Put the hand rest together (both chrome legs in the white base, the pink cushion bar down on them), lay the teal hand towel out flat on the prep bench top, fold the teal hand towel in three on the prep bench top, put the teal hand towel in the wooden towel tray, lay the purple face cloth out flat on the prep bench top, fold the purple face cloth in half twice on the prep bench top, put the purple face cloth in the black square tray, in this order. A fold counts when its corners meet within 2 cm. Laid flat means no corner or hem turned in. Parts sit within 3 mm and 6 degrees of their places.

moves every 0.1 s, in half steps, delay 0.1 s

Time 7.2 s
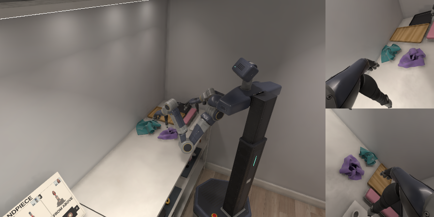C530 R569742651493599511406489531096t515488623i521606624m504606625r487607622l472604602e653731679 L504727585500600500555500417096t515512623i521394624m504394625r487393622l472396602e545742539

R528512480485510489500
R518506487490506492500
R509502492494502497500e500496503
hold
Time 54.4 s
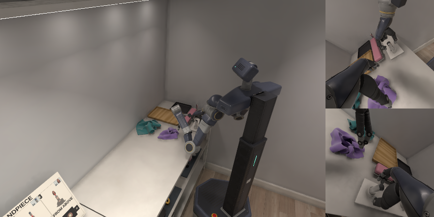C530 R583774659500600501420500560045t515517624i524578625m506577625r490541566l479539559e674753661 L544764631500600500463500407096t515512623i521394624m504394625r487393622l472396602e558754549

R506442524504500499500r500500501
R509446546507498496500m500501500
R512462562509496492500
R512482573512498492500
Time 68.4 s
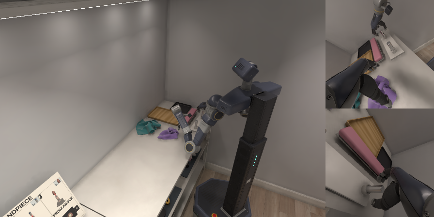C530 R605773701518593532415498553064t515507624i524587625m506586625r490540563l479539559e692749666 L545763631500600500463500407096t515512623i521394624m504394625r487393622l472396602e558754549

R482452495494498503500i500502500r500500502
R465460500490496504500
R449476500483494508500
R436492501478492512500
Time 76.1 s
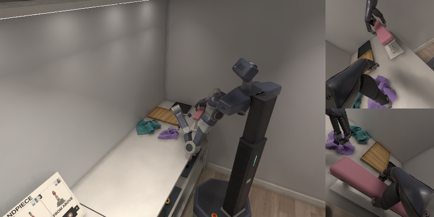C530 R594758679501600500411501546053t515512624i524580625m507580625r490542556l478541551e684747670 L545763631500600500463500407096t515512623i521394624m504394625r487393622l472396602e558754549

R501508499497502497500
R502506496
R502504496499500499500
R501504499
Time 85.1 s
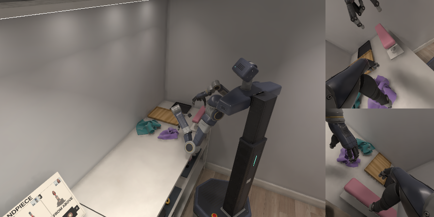C530 R587736669500600500407500538083t515498625i524596626m507596625r490540566l479539560e668733682 L544764631500600500463500407096t515512623i521394624m504394625r487393622l472396602e558754549

R522512531501502501500t500510500i500489500m500488500
R530516545501504501500t500510500i500489500m500488500
R537520556500506500500t500510500i500489500m500488500
R539522561500506500500t500509500i500488500m500488500
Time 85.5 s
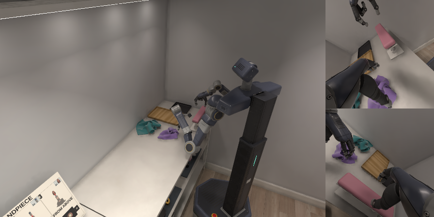C530 R592739677500600501408500539055t515511625i524581626m506580625r490540566l479539560e674736681 L544763631500600500463500407096t515512623i521394624m504394625r487393622l472396602e558754549

R538524566500506500500t500509500i500488500m500488500
R539526567500506500500t500509500i500487500m500488500e547514487
R538528563500506500500t500510500i500494500m500495500
R533532557t500511500i500493500m500495500
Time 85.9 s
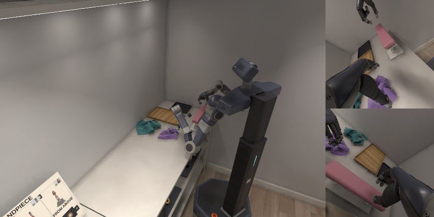C530 R600745691500600500410500544028t515522625i524566626m506565625r490540566l479539560e685740678 L544764631500600500463500407096t515512623i521394624m504394625r487393622l472396602e558754549

R523538544500502500500t501505499i499495499m500496499
R516544529t502516495i498488497m500489497r500500498l501501498
R509536516t500503499i500498499m500499499r500500501l501500500
R505522506t501514496i499494498m500495498r500500499l500500499
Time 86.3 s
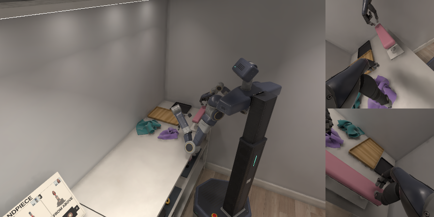C530 R605754700500600500411500545007t516535622i523557624m506558624r490540565l479539559e691744673 L545763631500600500463500407096t515512623i521394624m504394625r487393622l472396602e558755549

R503510500t499495503i501505502m500504502r500500501l500500501
Rt500502500i500499500m500498500r500500499l500500499
Rt499493503i501505502m500504502r500500501l500500501
hold
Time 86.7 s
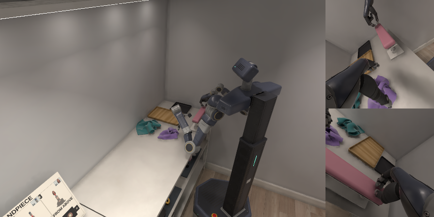C530 R605756701500600500411500545006t516537623i523558625m506558624r490540565l479539559e692746671 L545763631500600500463500407096t515512623i521394624m504394625r487393622l472396602e558754549

hold
R501504499t500498500i500501500
R501510499
R501512499
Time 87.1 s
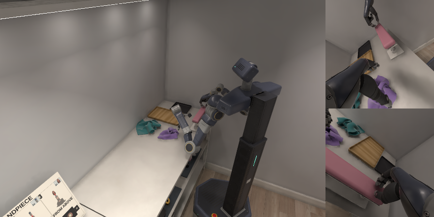C530 R605757701500600500411500545013t515533625i524561626m506561625r490540566l479539560e692746670 L545763631500600500463500407096t515512623i521394624m504394625r487393622l472396602e558754549

R501510499
R501510499
R503510497
R503514497
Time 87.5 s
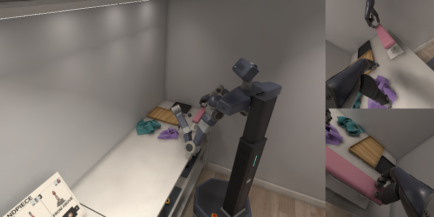C530 R605759701500600500411500545014t515532624i524561626m506561625r490540566l479539560e692747669 L545763630500600500463500407096t515512623i521394624m504394625r487393622l472396602e558754549

R501518499i500501500
R500520500
hold
hold
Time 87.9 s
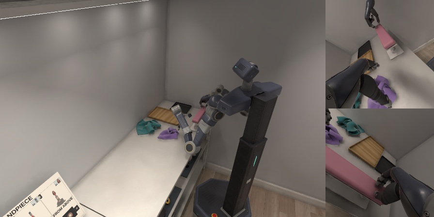C530 R605759701499600501411499545014t515532624i523561625m506561625r490540566l479539560e692747669 L545763630500600501463500407096t515512623i521394624m504394625r487393622l472396602e558754550

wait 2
R503512500t501501500
R503498497e506496503
R500474492
R495452483
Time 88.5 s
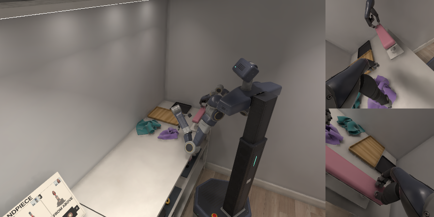C530 R605759701500600500411500545014t515532624i524561625m506561625r490540566l479539560e692746670 L544764631500600500463500407096t515512623i521394624m504394625r487393622l472396602e558754550

R482458457
R468478432501500501500t499499500
R460492423
R462498422e463498507
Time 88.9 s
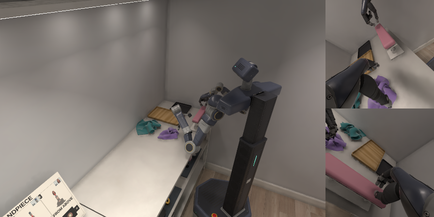C530 R601751692500600500411499545014t515533624i524562625m506561626r490540566l479539560e688744673 L545763631500600500463500407096t515512623i521394624m504394625r487393622l472396602e558754549

R460498420
R460496420
R460496417
R464500419
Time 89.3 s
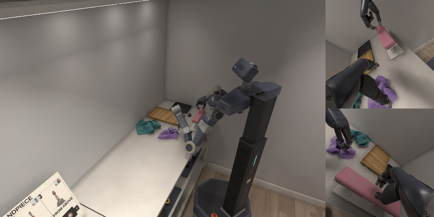C530 R592751675500600501411499545015t515532624i524562625m506561626r490540566l479539560e678744674 L544763631500600500463500407096t515512623i521394624m504394625r487393622l472396602e558755550

R471512432
R476524449
R486528470e492506491
R495524486
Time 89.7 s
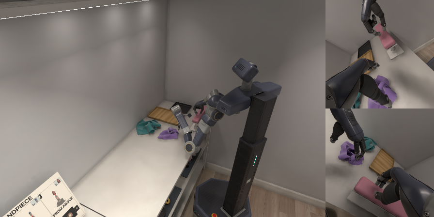C530 R584753660500600501411500545015t515532624i524562625m506561626r490540566l479539560e669745672 L544763630500600500463500407096t515512623i521394624m504394625r487393622l472396602e558755549

R500512497
hold
hold
hold
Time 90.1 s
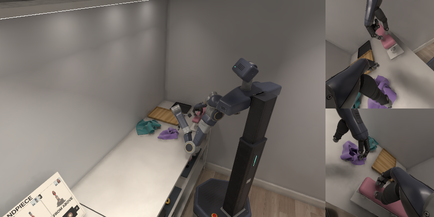C530 R583757658500600500411500545015t515532624i524562625m506561626r490540566l479539560e669746671 L544763631500600500463500407096t515512623i521394624m504394625r487393622l472396602e558755549

R503504500
R501508501
R501510501
R503510500
R503510500
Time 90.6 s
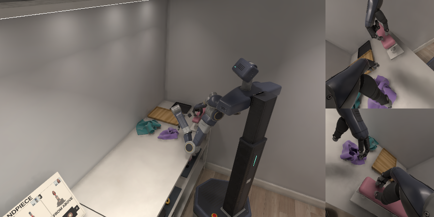C530 R583758659500600500411500545015t515532624i524562625m506561626r490540566l479539560e670746671 L544764631500600500463500407096t515512623i521394624m504394625r487393622l472396602e558755549

R503510500
R501514501t500501500
R501518501
R501520501
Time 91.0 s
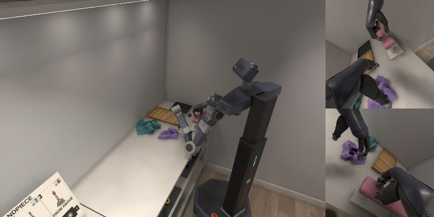C530 R583759659499600501411499545015t515532624i524561625m506561625r490540566l479539560e671747670 L545763630500600500463500407096t515512623i521394624m504394625r487393622l472396602e558754549

R501522501
R501524501i500499500
Rt501501501
hold
Rt501502501
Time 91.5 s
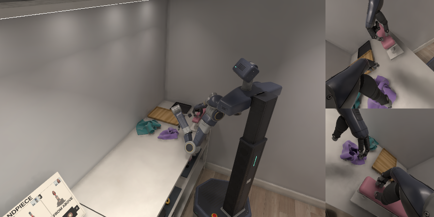C530 R583759659499600500411499545014t515531624i524561625m506561625r490540566l479539560e671747670 L545763630500600500463500407096t515512623i521394624m504394625r487393622l472396602e558754550

R501524501i501500500
Rm500501500
R501522501t501499499i500504500m500505500
R501514499t500490499i501515500m500515500 L492496500499498499500
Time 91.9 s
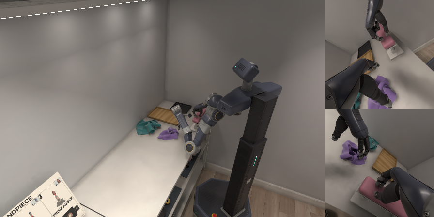C530 R583759659499600500411499545014t515531625i524560625m506561625r490540566l479539560e671747670 L545763630500600500463500407096t515512623i521394624m504394625r487393622l472396602e558755550

R500502497t500478499i501525500m500525499 L482492500499496499500
R500476497t500471499i501530499m500529499 L467486500500492500500
R502448496t500474498i499524498m500518499 L455478498501486501500
R506426500t500493500i499504500m500502501 L439472495501482501500
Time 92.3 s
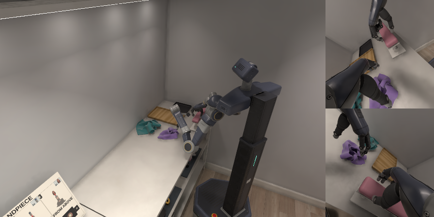C530 R583757659500600500411500545056t515513624i525583625m506585624r490540566l479539560e669746671 L540762631500600500466500406096t515512623i521394624m504394625r487393622l472396602e555753550

R508420506t499504501i499494501m500494501e466454534 L429470496500480500500
R512432511500502500500i500491501 L421476499500478500500
R518446516m500497500 L415484501500478500500
R523454522500504500500 L415490504500478500500
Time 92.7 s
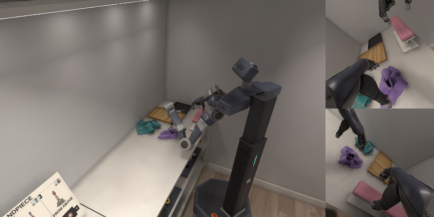C530 R584741660500600501411499546064t515507624i524586625m506586625r490540566l479539560e662738677 L524756630500600500480500402096t515512623i521394624m504394625r487393622l472396602e547748550

R528456526m500499500 L416494508501478501500e467470505
R531458528500502500500 L415494510501478501500
R531458528500504500500e516466529 L415492507500478503500
R530458527e525448542 L411494505500478503500
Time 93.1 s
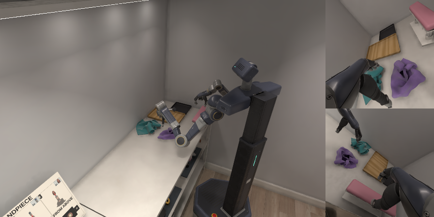C530 R589731666499600501412499548061t515509625i524585625m506585625r490540566l479539560e663733681 L505755632501600500497500400096t515512623i521394624m504394625r487393622l472396602e539741552

R528456526500504500500e530440543 L409494504501478501500
R528456526e532442536 L411490505501478501500
R530458524500502500500e534446529 L415488507500478503500
R531458526500504500500e536450524 L416490508500478503500
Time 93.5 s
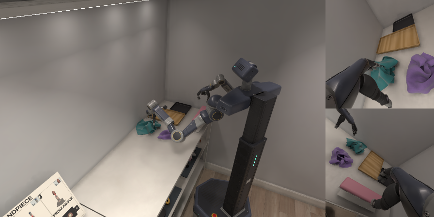C530 R595722672499600501413499550060t515509625i524584625m506585625r490540566l479539560e669721690 L484753633501600500514500401096t515512623i521394624m504394625r487393622l472396602e532733556

R533458527e537450520 L418492507500478503500
R528462526500502500500e537452517 L427496506501480501500
R523468520499502499500e535456515 L439496507501484501500
R515478514e525466510 L456496505500490503500
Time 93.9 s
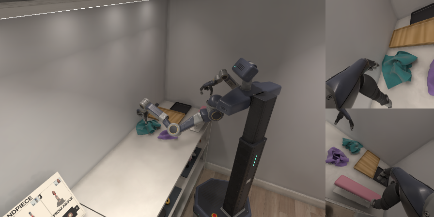C530 R601713678500600501415499552060t515509625i524584625m506585625r490540566l479539560e677710695 L466752635501600500530500405096t515512623i521394624m504394625r487393622l472396602e526725562

R510486508500502500500e518476505 L474498502500492503500
L492500500
hold
R503500500
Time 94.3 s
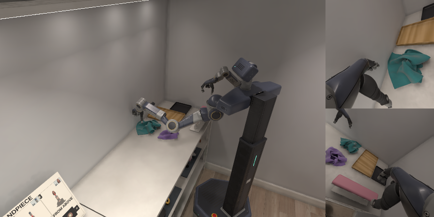C530 R603710680500600501415500553060t515509625i524584625m506585625r490540566l479539560e681704696 L458752636500600500536500407096t515512623i521394624m504394625r487393622l472396602e524721565

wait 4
L503496500
hold
hold
L504498499
hold
R503502497e500504500 L504502499e498502504
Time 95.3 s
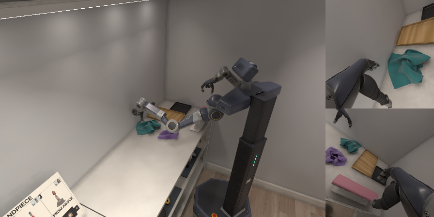C530 R603710680500600501415500553060t515509625i524584625m506585625r490540566l479539560e681704696 L459752636500600500536501407096t515512623i521394624m504394625r487393622l472396602e524721565

R503514497e500516500 L503514500e498514504
R503532500e503532500 L503530500e498528504
R503544500e504544499 L503544500e500538506
R503544500e503544497 L503544500e501538504
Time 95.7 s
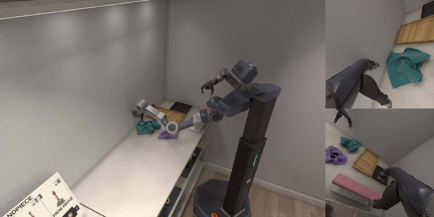C530 R603715680500600501415500553060t515509625i524584625m506585625r490540566l479539560e682708696 L459757636500600500536501407096t515512623i521394624m504394625r487393622l472396602e524725565

R503534500e500538500 L503534500500500500500e498532504
R503532497e500536500 L503530497e497532503
R503534497e500536500 L503532497e498534504
R503534497e500536500 L503532500e498534504
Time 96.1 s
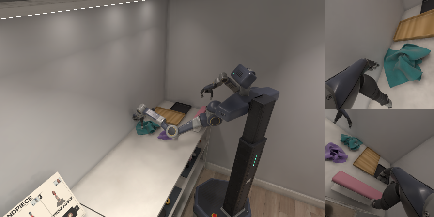C530 R603724680500600501415500553060t515509625i524584625m506585625r490540566l479539560e682716696 L459766636500600500536500407096t515512623i521394624m504394625r487393622l472396602e524733565

R503532500e500534500 L503530500e497534503
R503524500e497528503 L503522500e497530503
hold
hold
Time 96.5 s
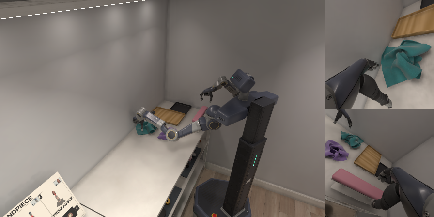C530 R603730680500600501415500553060t515509625i524584625m506585625r490540566l479539560e682724696 L459772636500600500536500407096t515512623i521394624m504394625r487393622l472396602e524741565

hold
L503500497
hold
hold
Lr500502501
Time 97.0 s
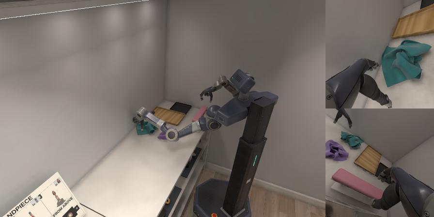C530 R603730680500600501415500553060t515509625i524584625m506585625r490540566l479539560e681724696 L459772636500600500536500407096t515512623i521394624m504394625r487393622l472396602e524741565

Li501500500m501500500r500525500l501510505
Li502500500m502500500r501555484l504540505
Li502500500r502559458l507562483
Lr502538446l506552457
Lr502513462l503524456
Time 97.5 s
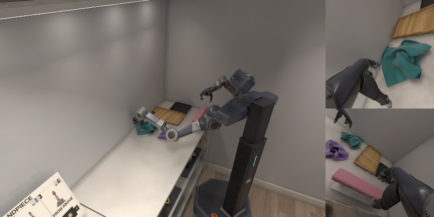C530 R603730680500600501415500553060t515509625i524584625m506585625r490540566l479539560e681724696 L459772636500600500536500407096t515512623i523395624m506394625r488447605l476437606e524741565

Ll500502473
Lr500500496l500500493
L503500500t500495501i501508501m500505500l500500496
L503502500t500488501i501515501m500512500
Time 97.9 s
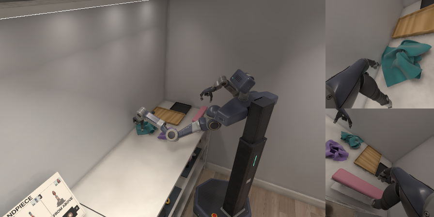C530 R603730680500600501415500553060t515509625i524584625m506585625r490540566l479539560e681724696 L459772636500600500536500407096t515512623i523394624m506394625r490460567l478461562e524741565

L501508501500502500500t500488501i500514501m500512500
L498516504500504500500t500487500i500511500m500512500
L497524506500504500500t500488500i500511500m500512500
L495528507500504500500t500487500i500511500m500512500
